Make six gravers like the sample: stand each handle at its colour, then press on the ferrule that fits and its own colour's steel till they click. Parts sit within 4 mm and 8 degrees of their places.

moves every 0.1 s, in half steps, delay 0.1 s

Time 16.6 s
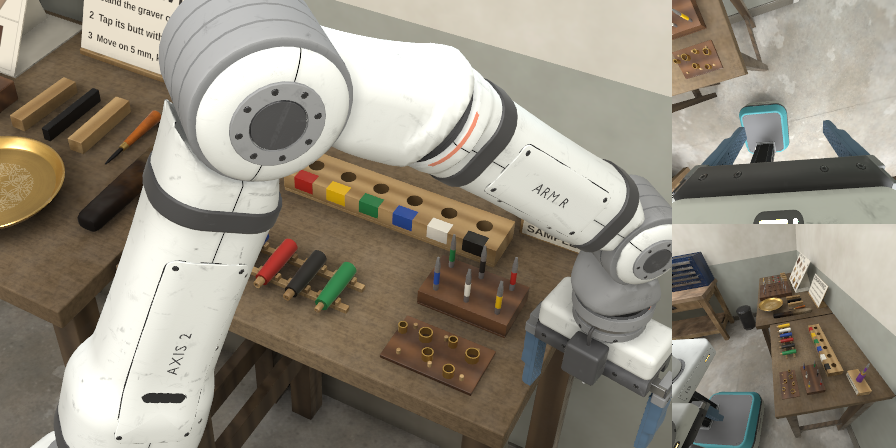C543 R561703402500600500576500435110e489589376

hold
B500500504
B500500515
B500500532
R498500501 B500500552
B500500570
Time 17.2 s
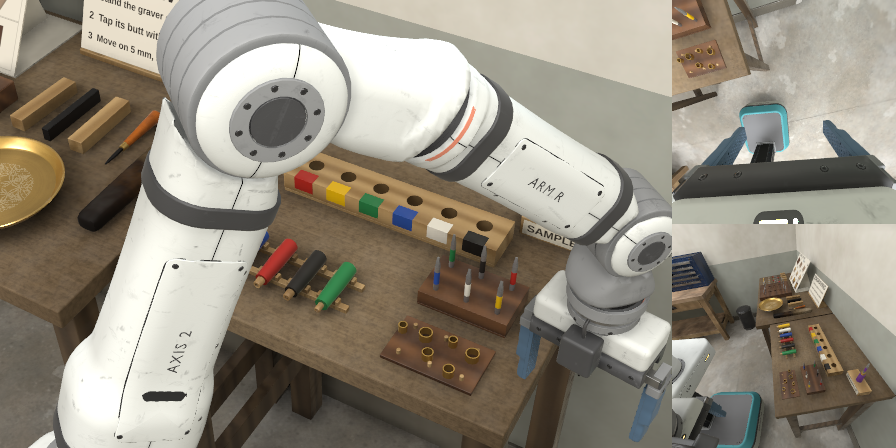C543 R559703405500600500578500438110e489589377

R498500504 B500501586
B500502597
B502504606
B501503608
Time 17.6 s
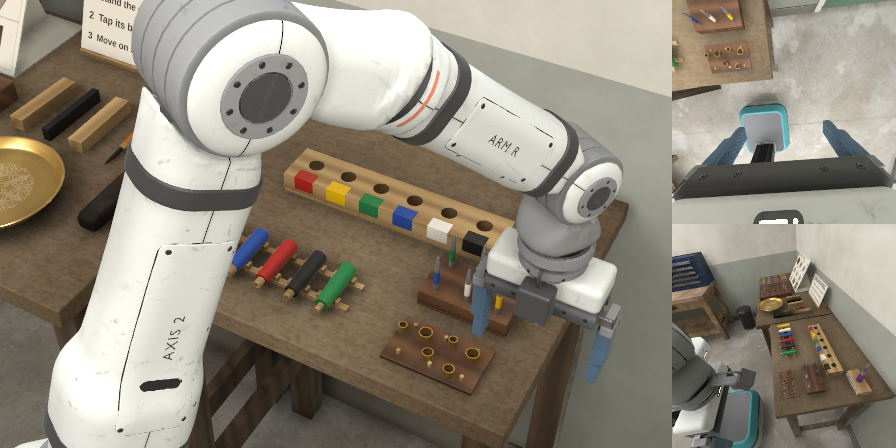C543 R547703426500600500589500454110e483589385

B500503605
B502506593
B502507578
B499505561
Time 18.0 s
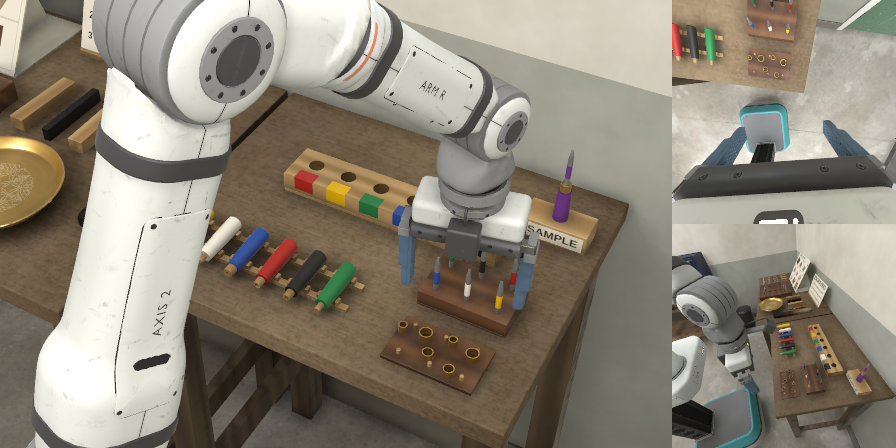C543 R533703444501600500596499471110e478589391

B499507543
B501509525
R498502504 B507509524
B518510532
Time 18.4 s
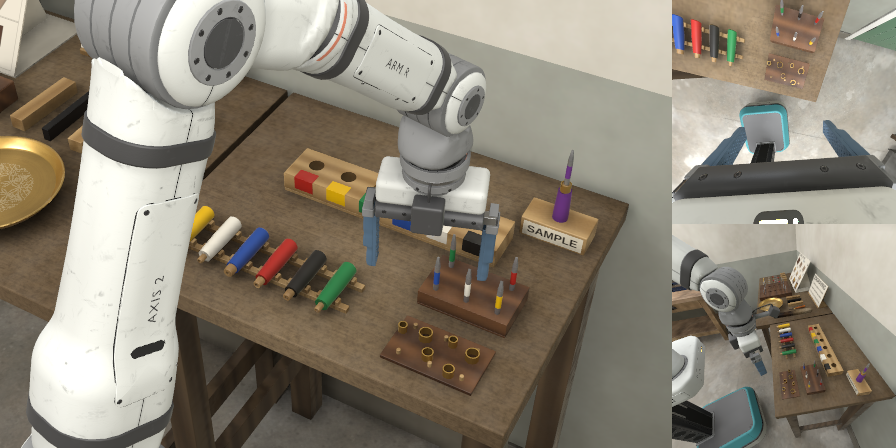C543 R525703452500600500598500481110e475589395

B530510539
B539508541
B545507544
B548508553
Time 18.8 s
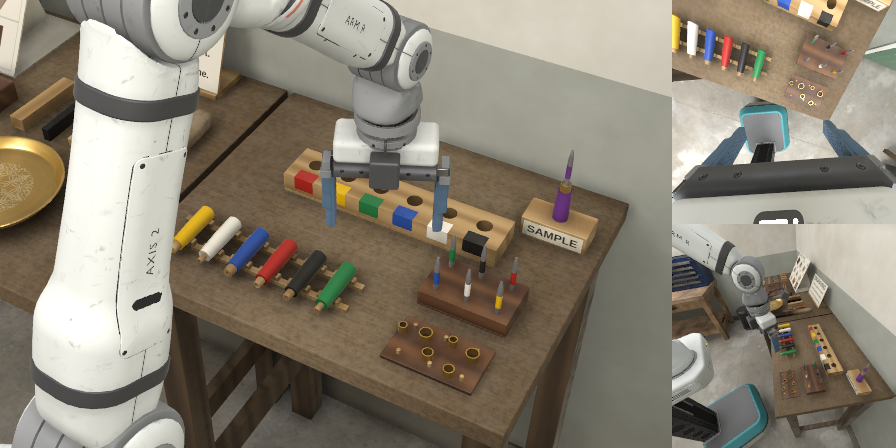C543 R513703474500600500600500494110e470589411

B546508555
B540506550
B533508539
B523510521
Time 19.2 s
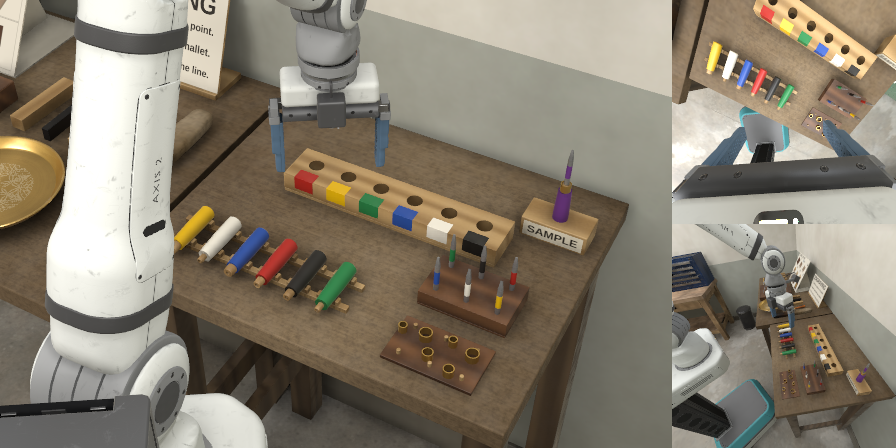C543 R497703499500600500600500509110e464589431

B512510507
R505498493
hold
hold
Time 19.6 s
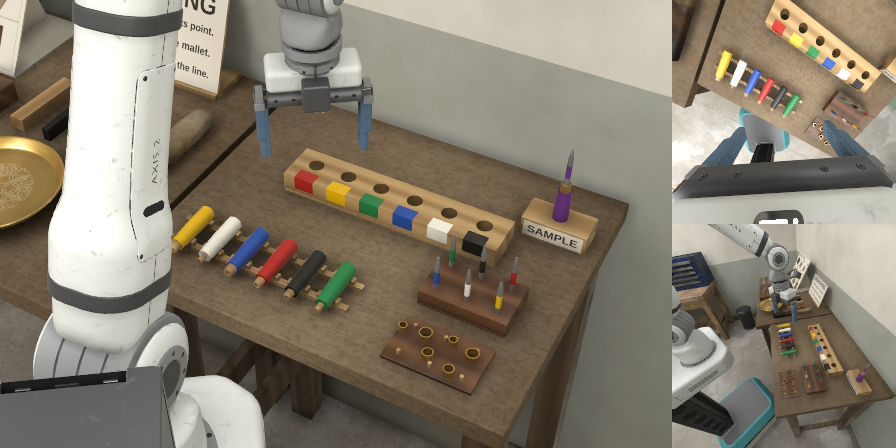C543 R495703503500600500599500511110e464589433

hold
hold
hold
hold
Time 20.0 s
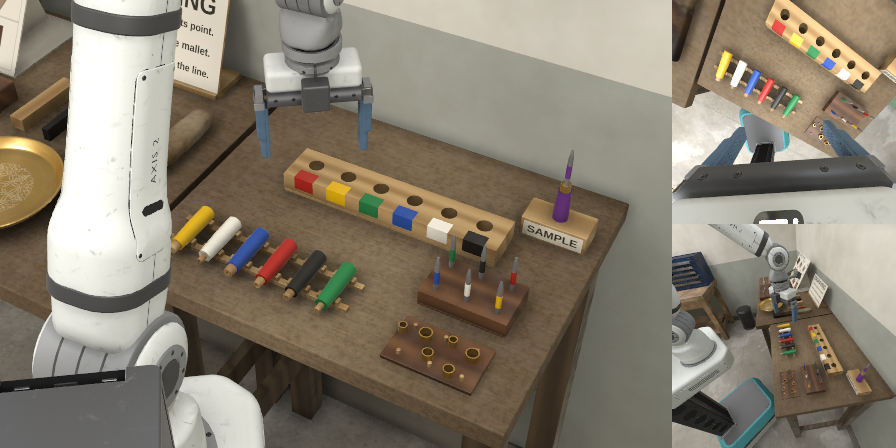C543 R495703503500600500599500511110e464589434

B500500500
R500506500e500506500
R499518498e500520500
R500534500e500536500
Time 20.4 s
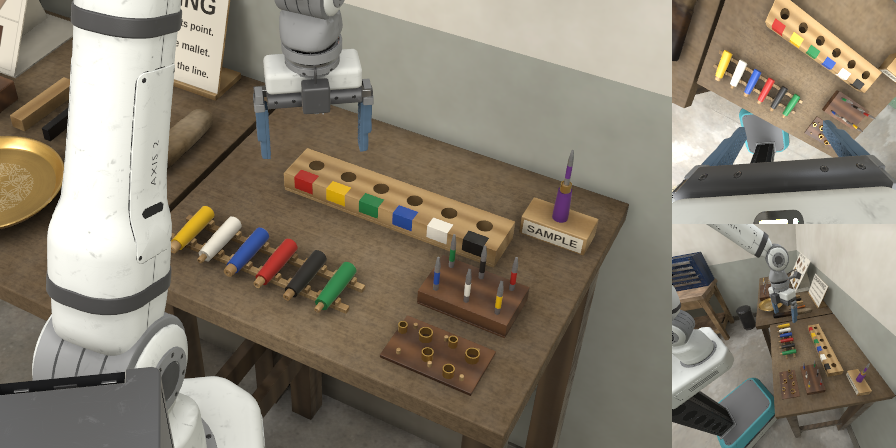C543 R495704503500600500599500511110e464591433

R500548500e501544502
R502556499e503548508
R500552500e502546506
R501546502e501544502
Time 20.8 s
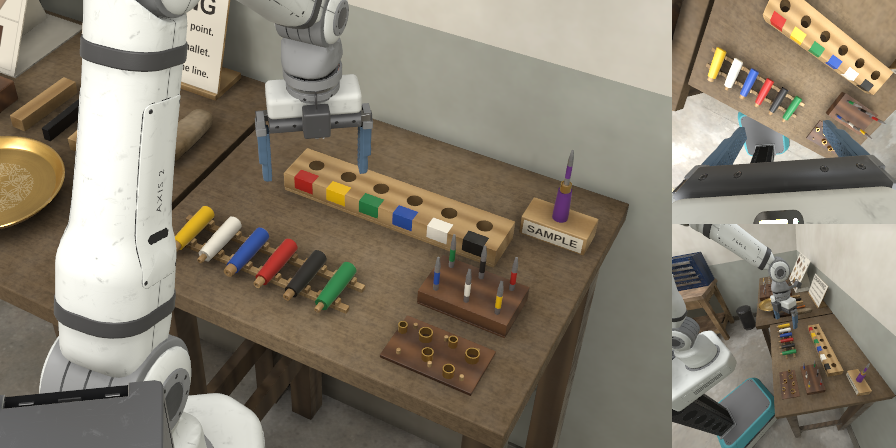C543 R495714503500600500599500511110e464598434

R500542500e499544498
R499544498e500544500
R500542500e500544500
R500542500e500544500
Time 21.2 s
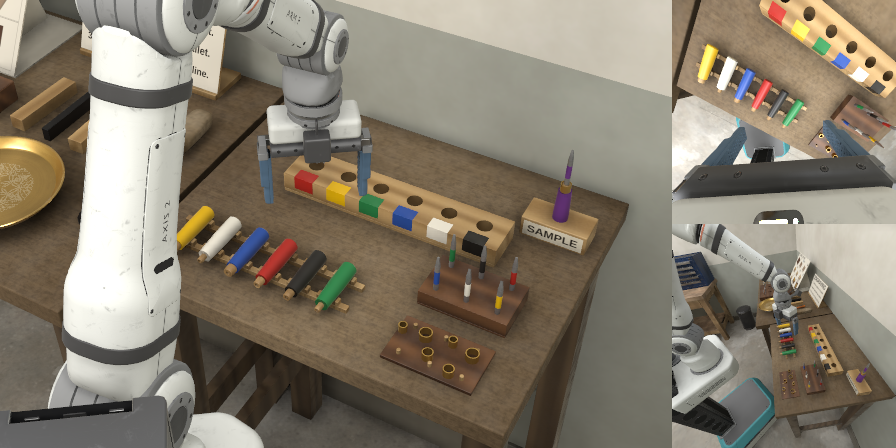C543 R495723503500600500599500511110e464607434

R500542500e499544498
R500544500e500544500
R500536500e498542497
R500524500e497536492
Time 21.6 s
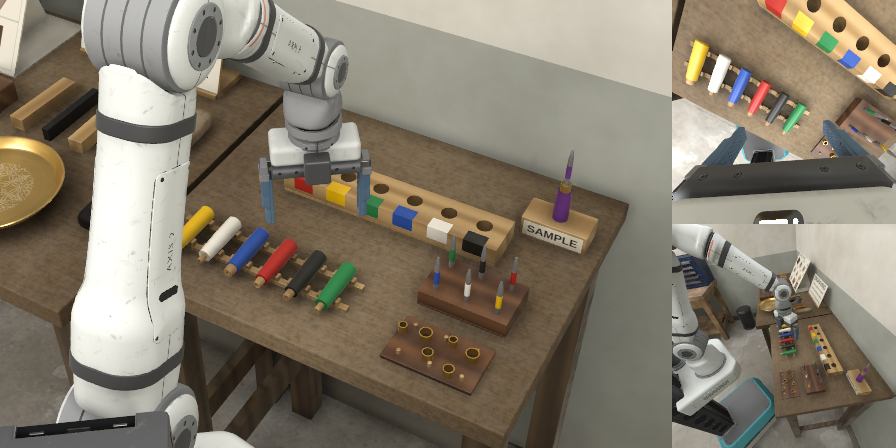C543 R495731503500600500599500511110e464616434

hold
R500502500
hold
hold
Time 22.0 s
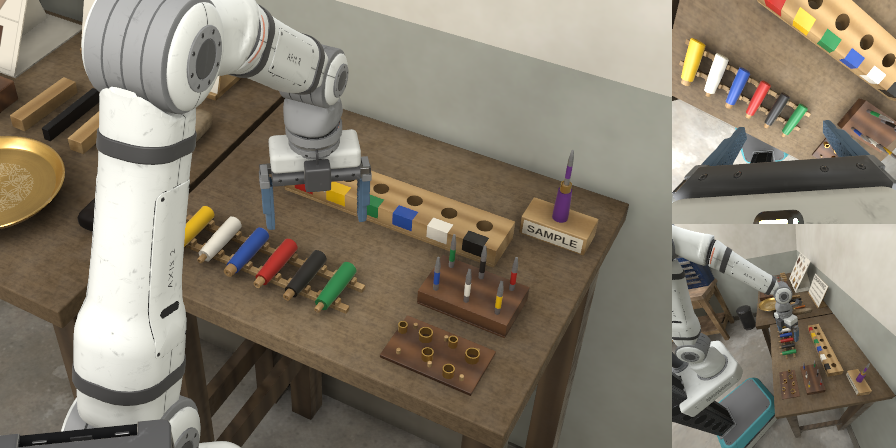C543 R495733503500600500599500511110e464620434

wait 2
R500506500e500506500
R500522500e500522500
R500538500e500538500
R500546500e500546500
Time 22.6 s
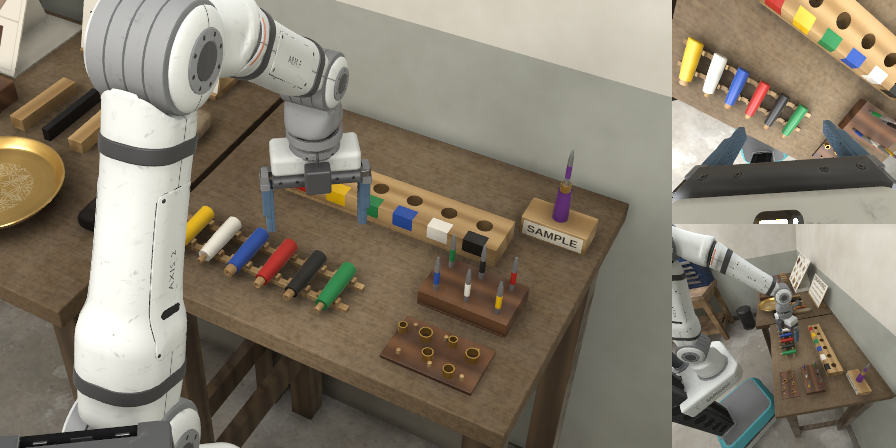C543 R495736503500600500599500511110e464624434

R500540500e499542498
R500528500e499530498
hold
hold
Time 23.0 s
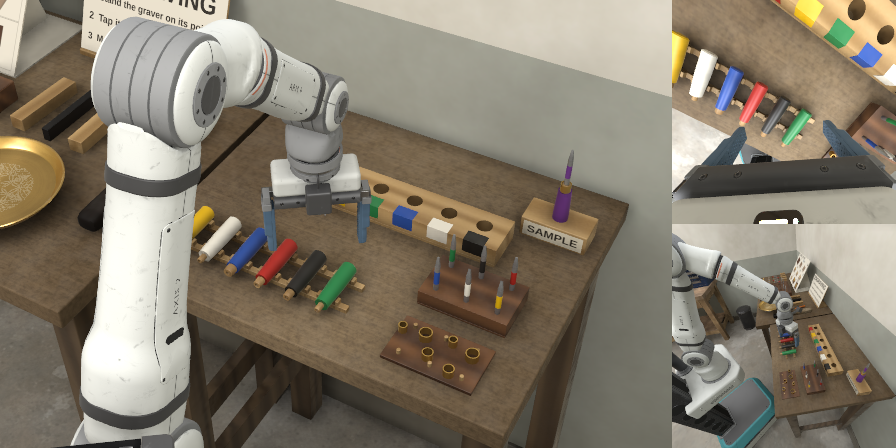C543 R495744503500600500599500511110e464631433

hold
hold
hold
R497498500504508499492
R494496499512518499471
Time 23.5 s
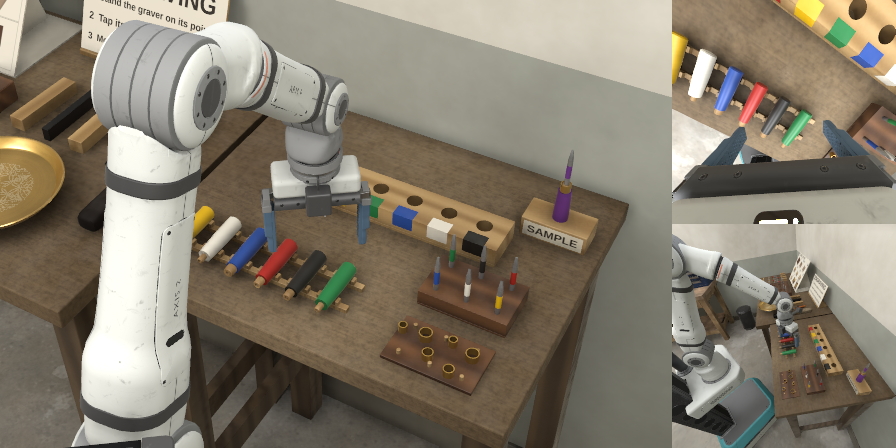C543 R495744503500600500599500511110e464630434

R492492499522532495500
R490490500528542493460
R488492501532550492460
R488498501535552493460
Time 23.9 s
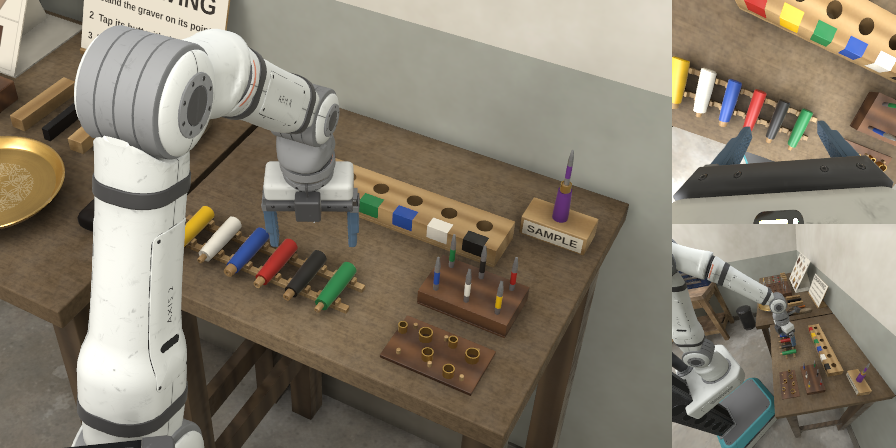C543 R493742503506599515599496486085e459627425

R489514499533550494460
R490530497531544494466
R494538499520530497500
R496536501510516500500
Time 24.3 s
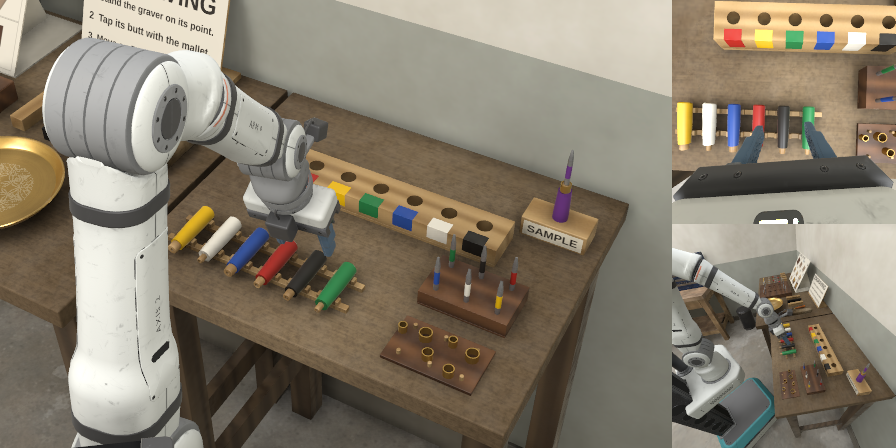C543 R491745503517593531590498457053e457626421

R498524501
hold
hold
hold
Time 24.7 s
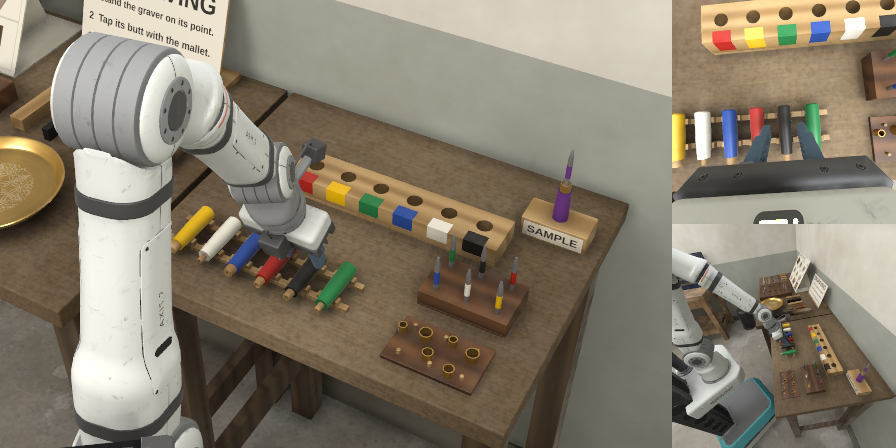C543 R490750503519592534587500451037e457627424

hold
R502514499500502500500
R500528497
R499540498
R498540501
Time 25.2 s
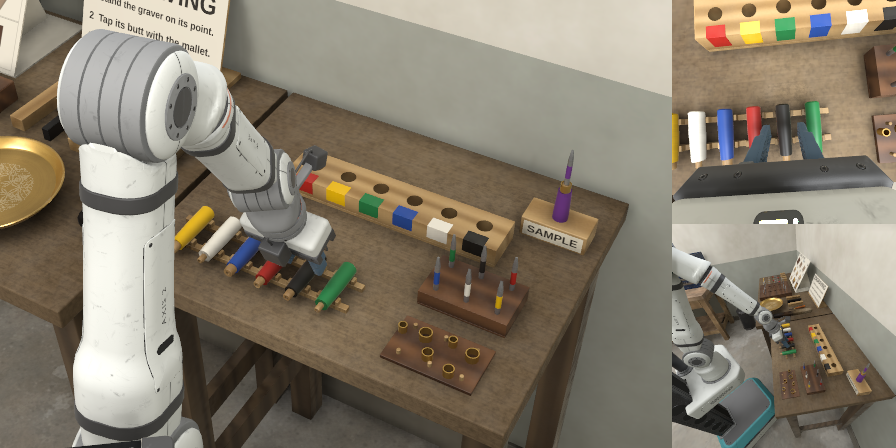C543 R491754503520592534587500450037e459628428

R500530500
R500518500500500500475
hold
hold
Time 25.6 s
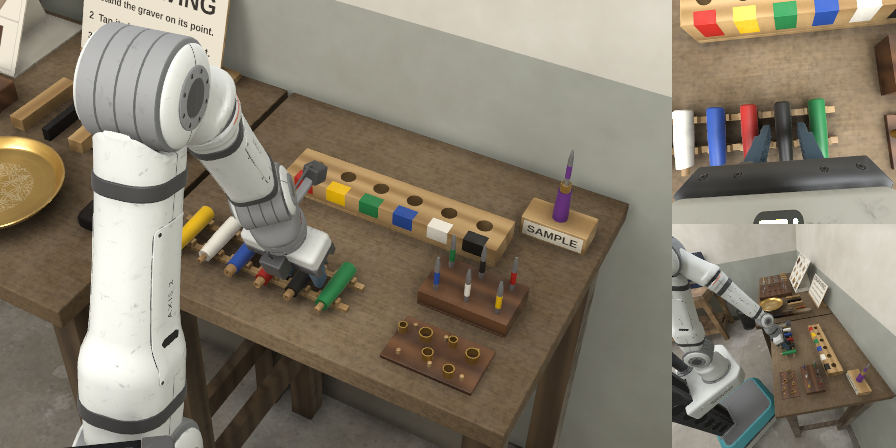C543 R490759503520592534587500450036e460629432

hold
hold
hold
R500496500
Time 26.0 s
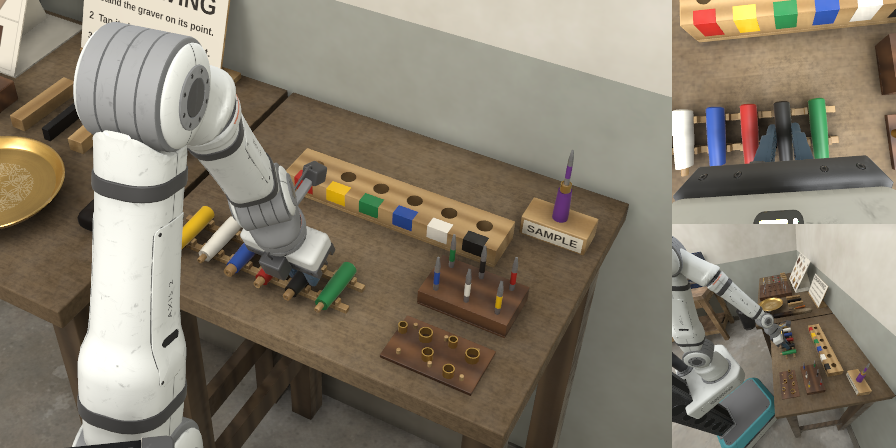C543 R490759503520592534587500450020e460629432

R502482499
R503464500497500500500
R511446501488492497500
R520436502475484494500
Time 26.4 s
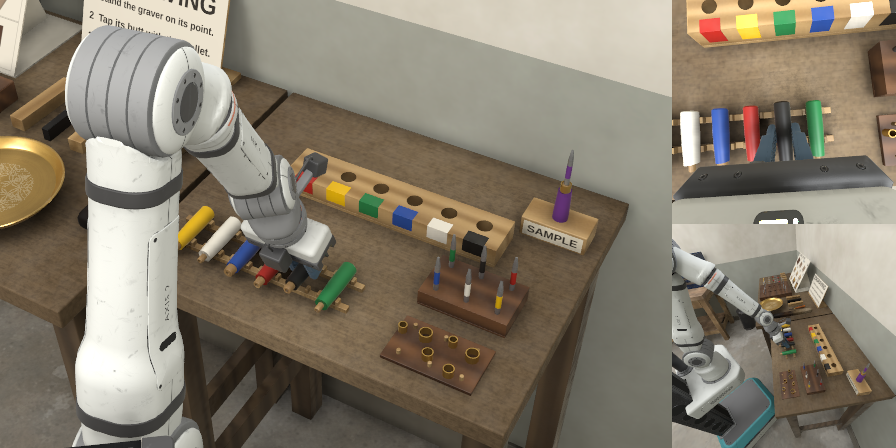C543 R491753503520593531587498451020e459628427

R530442502461474493500
R537456502451466490500
R544474504444462488500
R547484504443462486500
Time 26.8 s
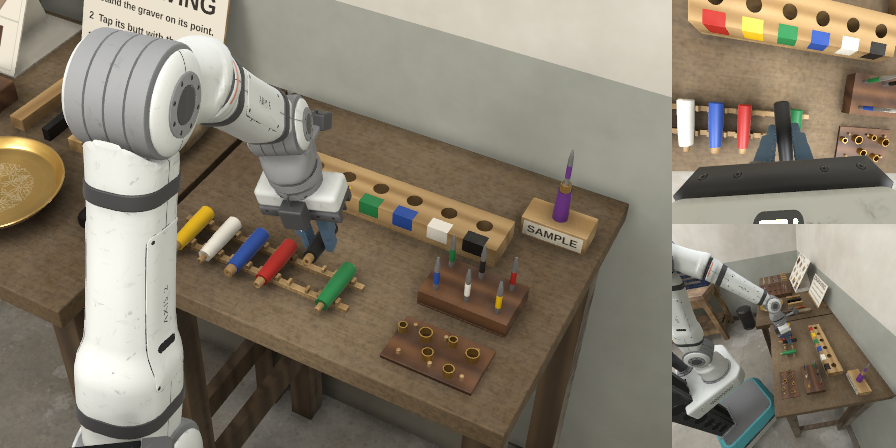C543 R498743503522597506595480475020e460629430

R547488504443462486500
R547488504444462488500
R548488506444464488490
R548486506446464486500
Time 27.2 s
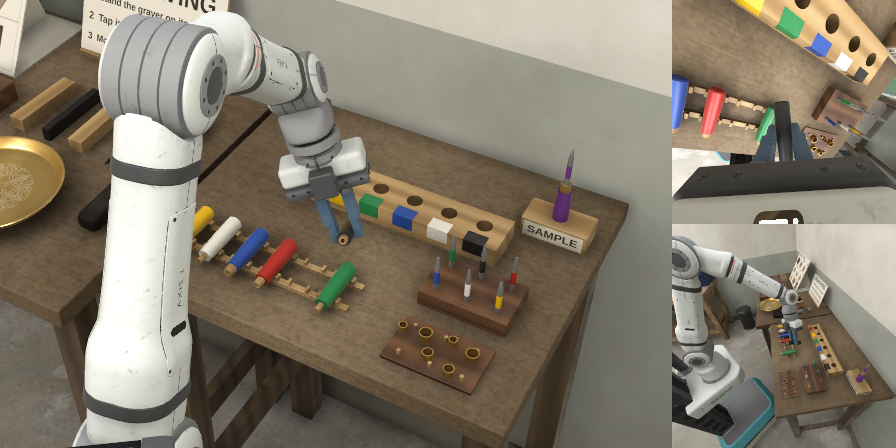C543 R508740504532591475595469511020e464635445

R548486506446462486500
R548484506444462488500
R550484509444462488500
R551484510443462486500
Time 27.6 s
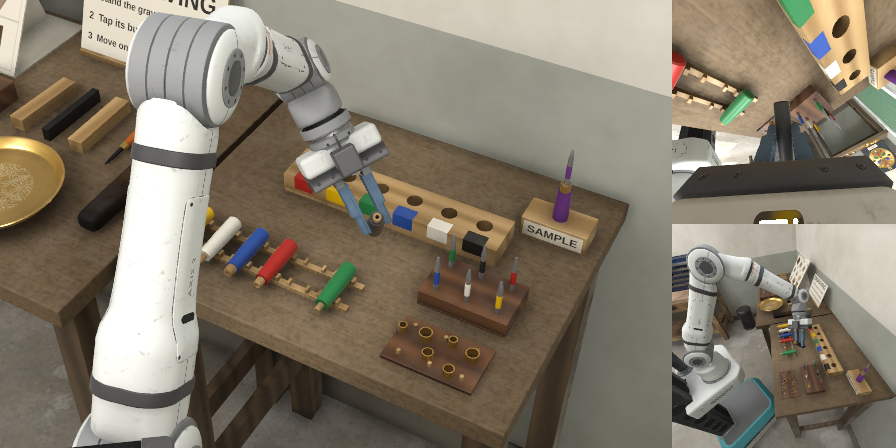C543 R518737506549574454585473546020e467643458

R550486509445462485500
R549490510446462486500
R546500513450464488500
R540510512454468490500
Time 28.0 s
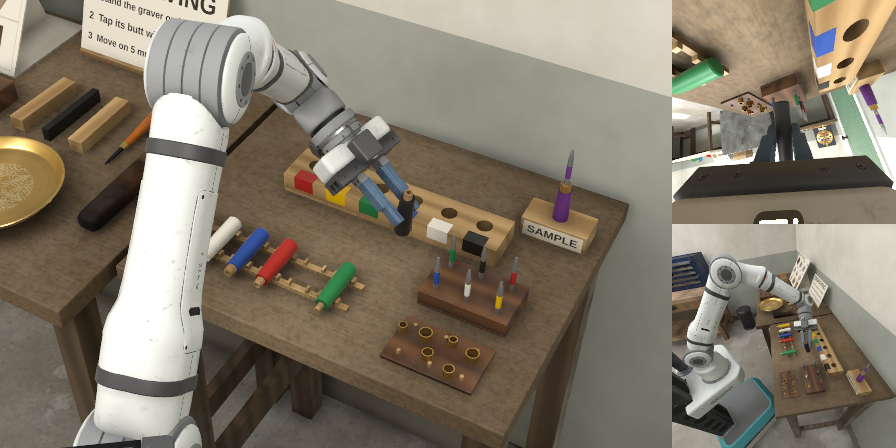C543 R528735508568549445567489573020e468651468

R527520509467476493500
R517524505481486495500
R507518502
hold
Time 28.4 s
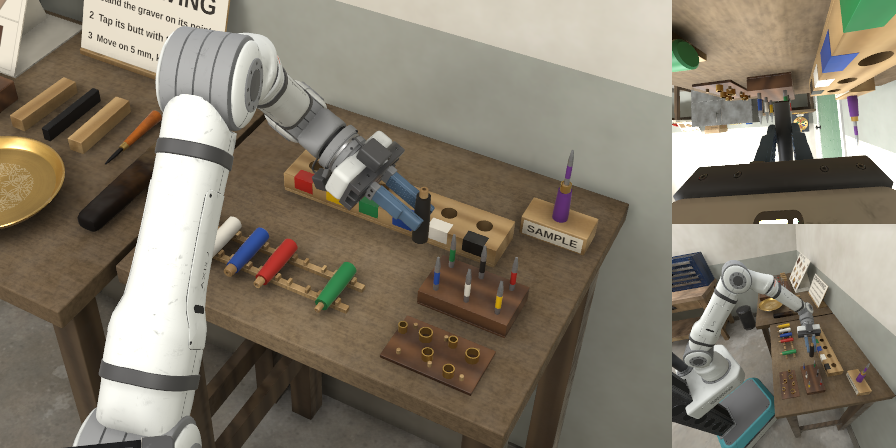C543 R532740509576538446558500582020e469656473

hold
R499498498500500500500
hold
R508498504
R523492510
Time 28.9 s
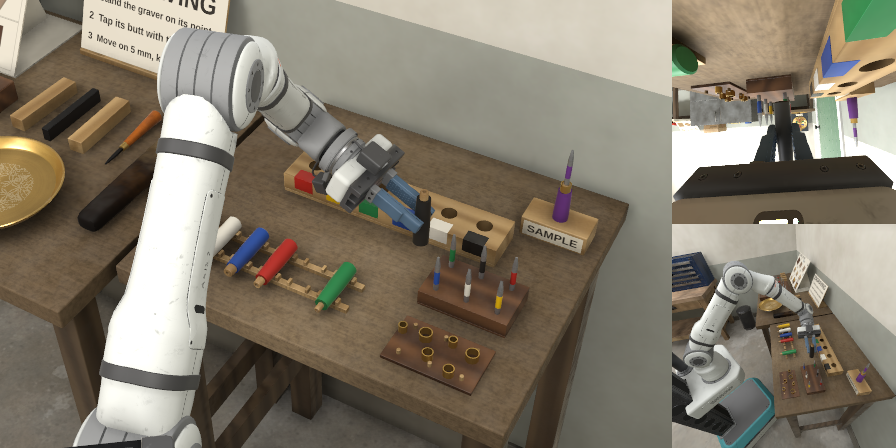C543 R532740509576537446558500582020e469656473

R545488521
R567482534
R585486543
R591490545
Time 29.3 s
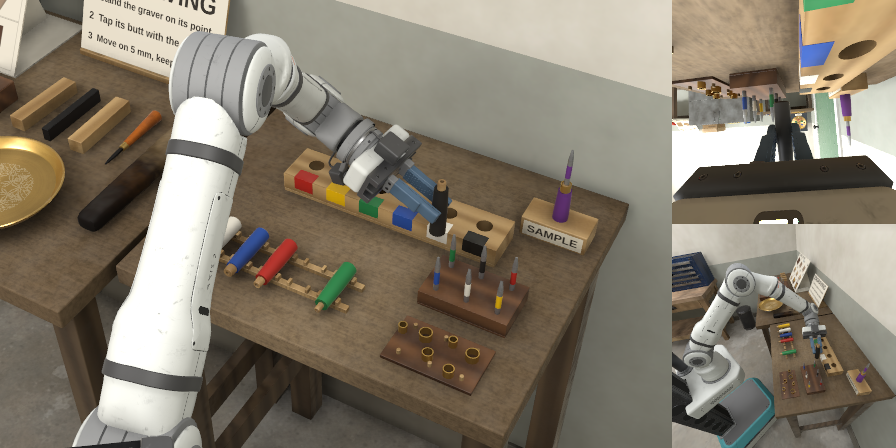C543 R540738513575538446558500581020e473659474

R577504539
R550518524
R526522513
hold
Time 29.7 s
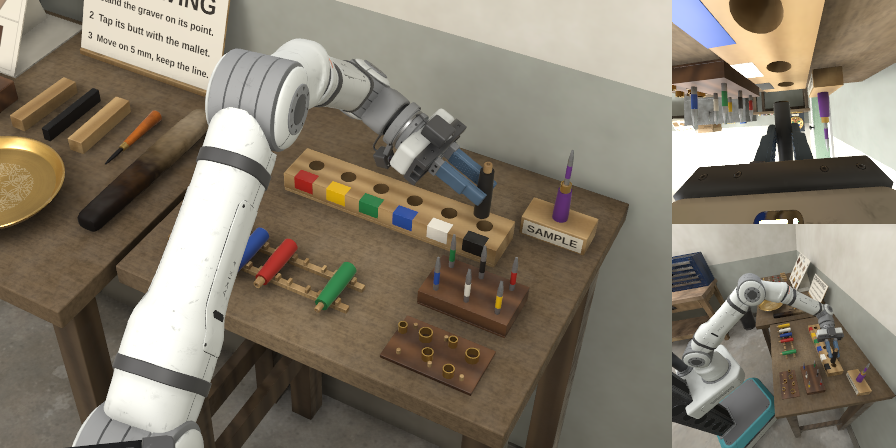C543 R555738521575538446558500581020e481667478

hold
hold
hold
R500502500
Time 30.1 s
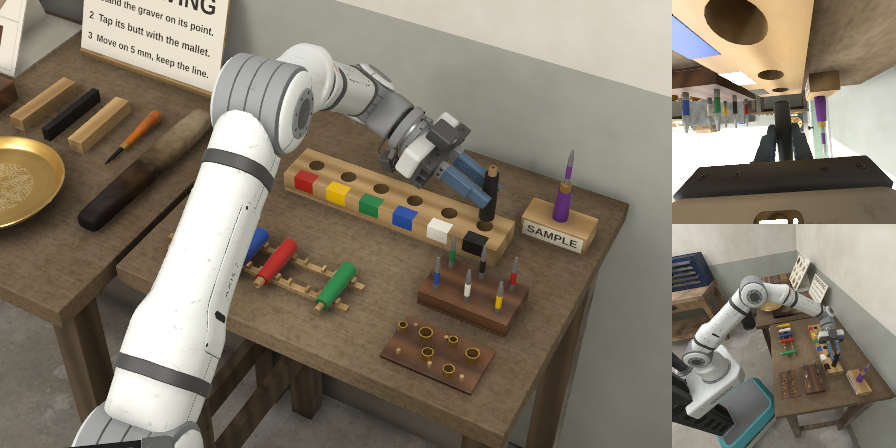C543 R556740521576537446558500582020e481668479

R500508500
R500518500
R500526500
R499534498
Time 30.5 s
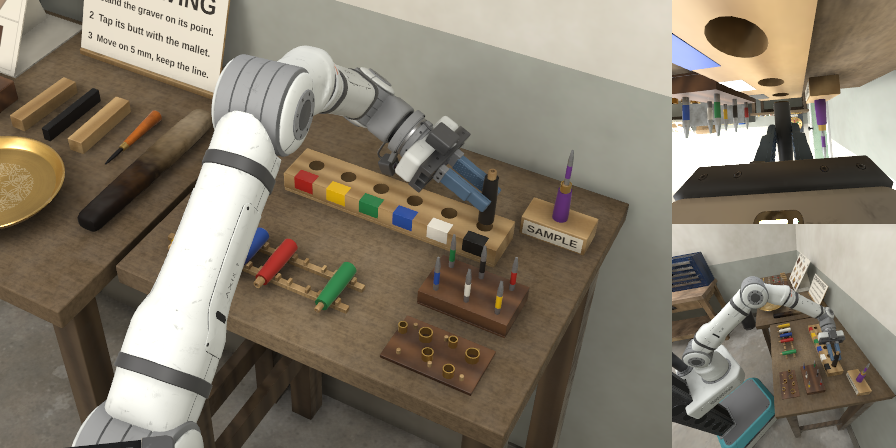C543 R556742521576537446558500582020e482669480

R499536498
R500532500
R500526500
R500518500
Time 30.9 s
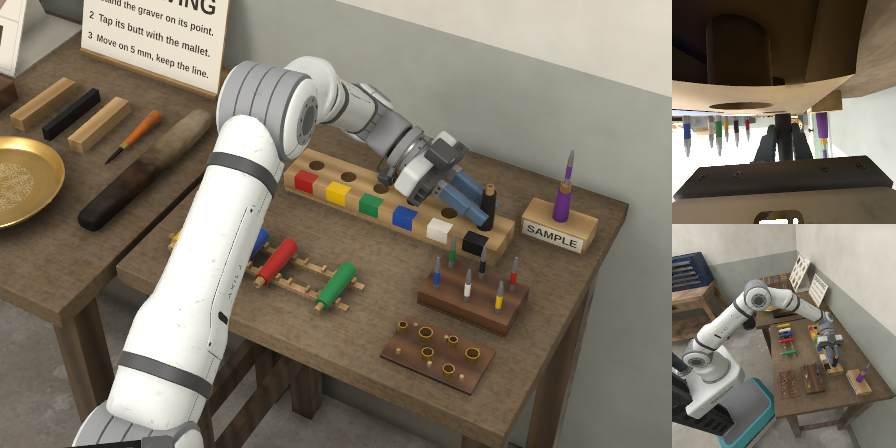C543 R556749521576537446558500582020e483673482

R500510500
hold
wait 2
R500498500502500499515
hold
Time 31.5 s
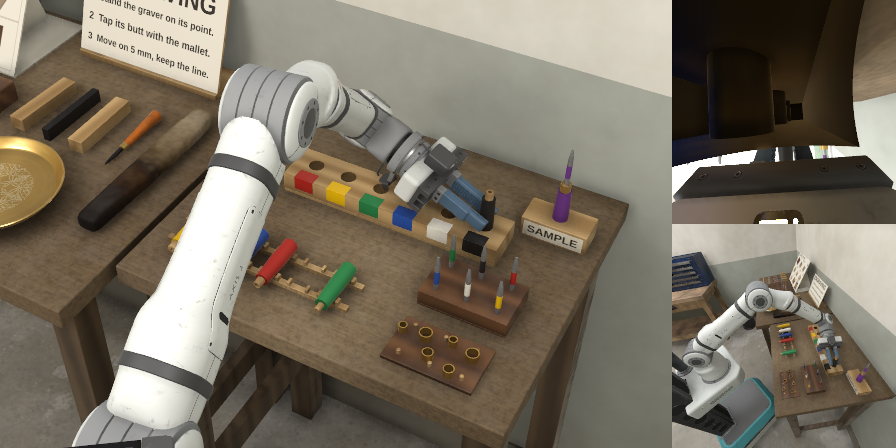C543 R556751521576538446558500582020e483674482

hold
hold
hold
R499500498
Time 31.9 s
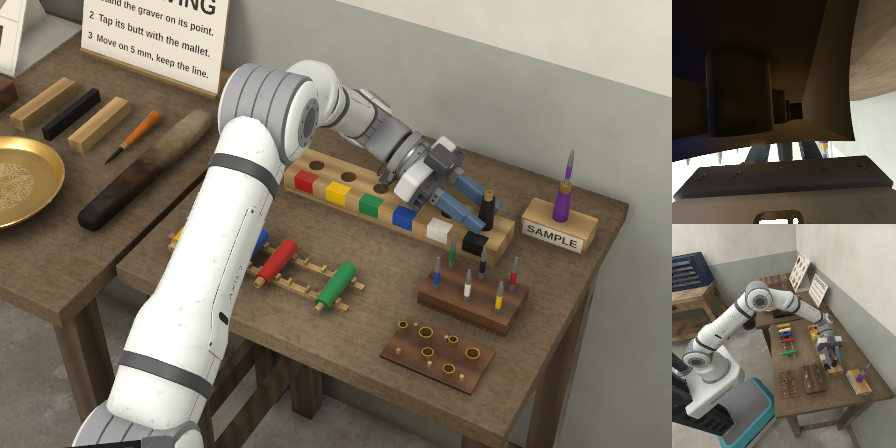C543 R556751521576537447558499582035e483674482

R492496503
R482486509501502502500
R461478513508506504500
R440478511519512505500
R420486505533522507500
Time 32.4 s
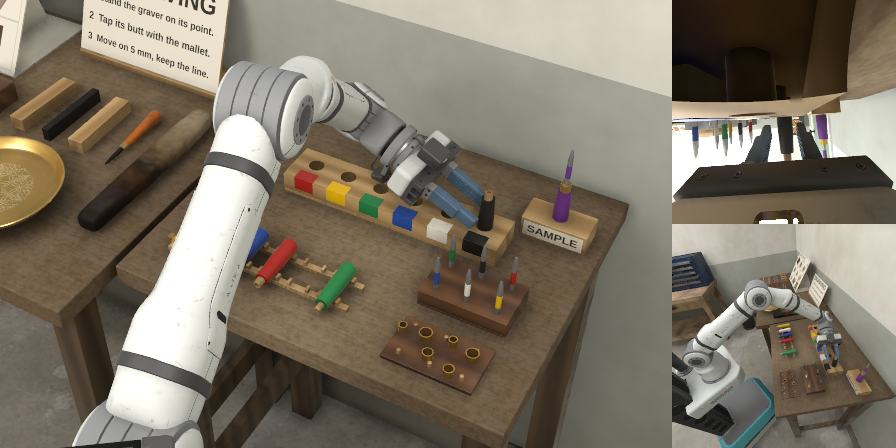C543 R550748523574541446560497580035e479671482

R406498497543530509500
R399506491550536512500
R393508490556538512500
R393508490557538514500
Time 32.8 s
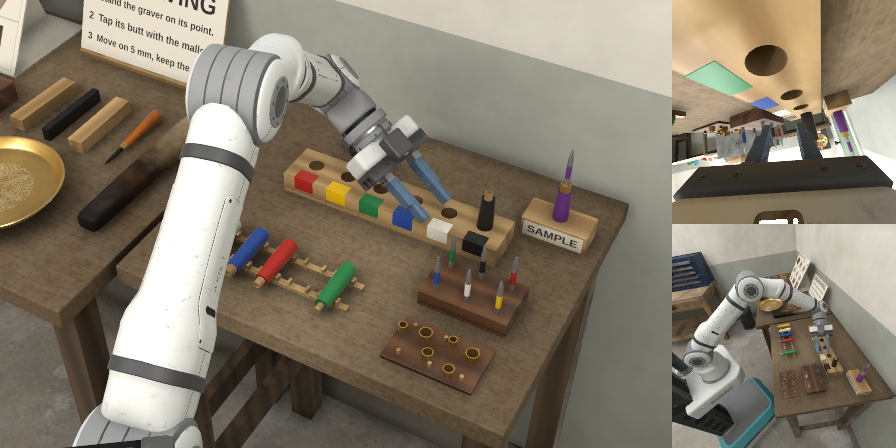C543 R534747523562558447573481566035e474664478

R393508493557538514500
R393508493555540515500
R392506496555540515500
R392506496557538514500
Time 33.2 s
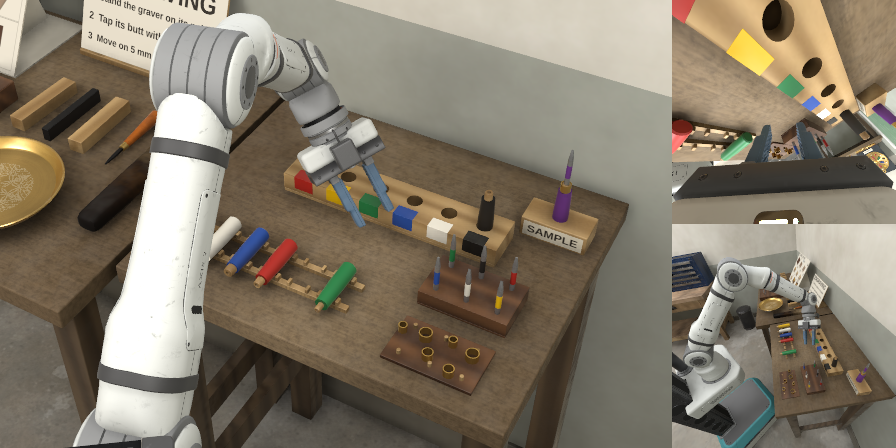C543 R510749521541583463590468530035e465648465

R394504497557538514500
R394504497557538514504
R396502498557540514500
R396502498557538514500
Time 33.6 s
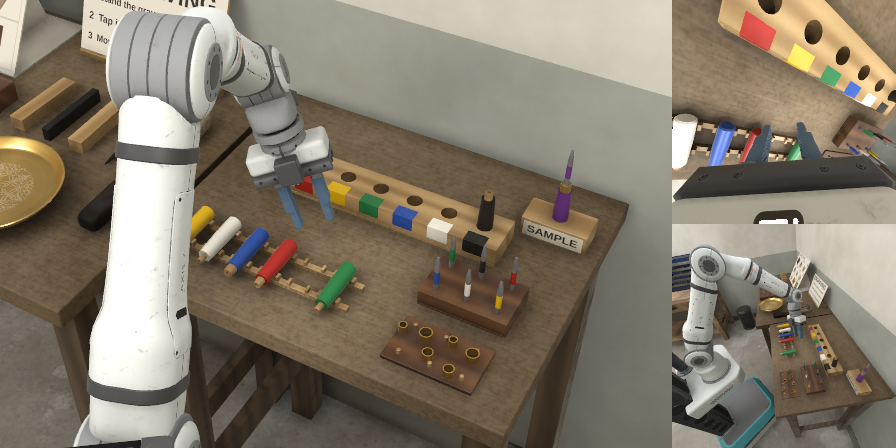C543 R488750521528596490596472493035e458637451

R398500499555538515500
R406498500551534513497
R420498499544530511500
R436498499535524508500
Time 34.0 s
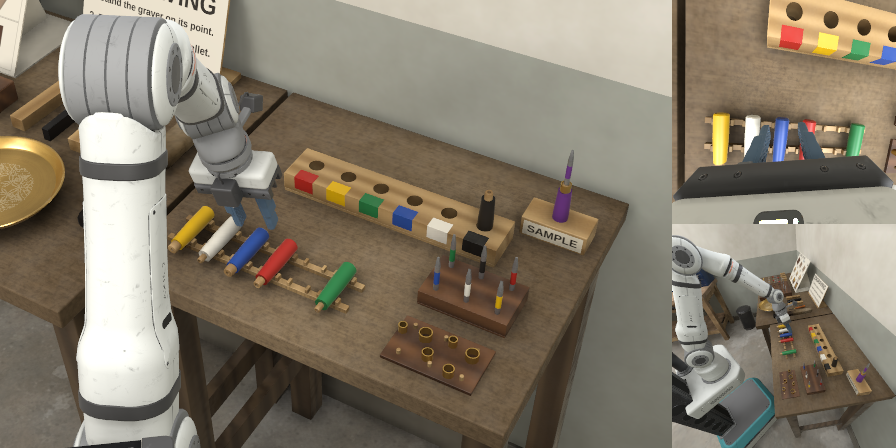C543 R471750521521596517592486464039e453632441

R450498498526518507500
R466500499518512506500
R484500500
hold
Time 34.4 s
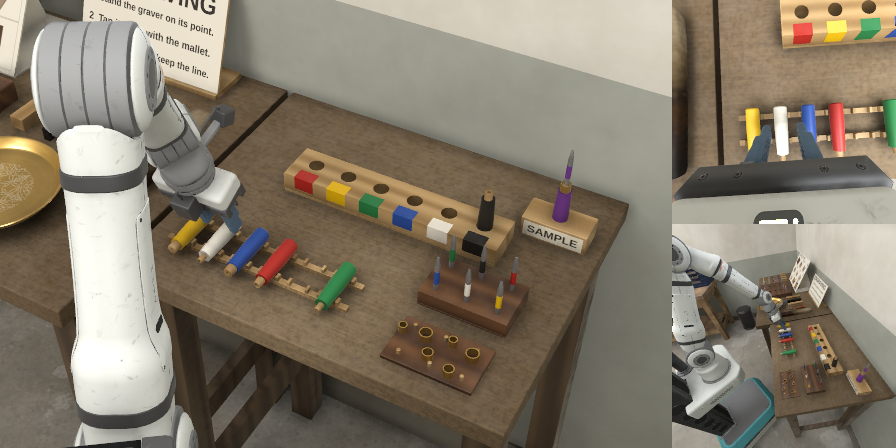C543 R460750521520592533587499450036e449630435

hold
hold
R498514501502500499500
R498528501
